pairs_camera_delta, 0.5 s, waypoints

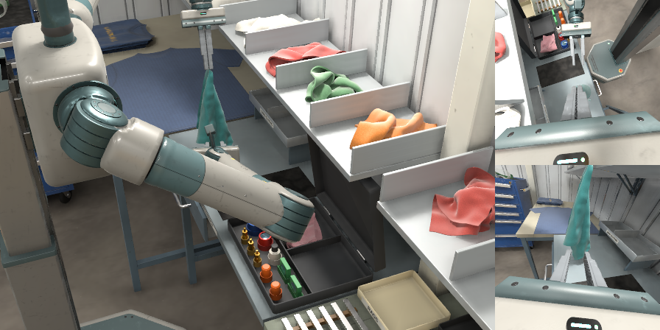R -97 -56 1848, -7 -22 97, 100 -6 6, 32. L -118 -299 1863, 10 98 17, -98 12 -13, 2. Base. Camera 1191, -2 -81 -58

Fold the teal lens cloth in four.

R: position x=-21 y=+7 z=-2 rotation rx=-1.9 ry=+18.0 rz=+13.7 | L: position x=+10 y=+10 z=-15 grip=-2 | base forward=+0 left=+0 turn_left=+0.0
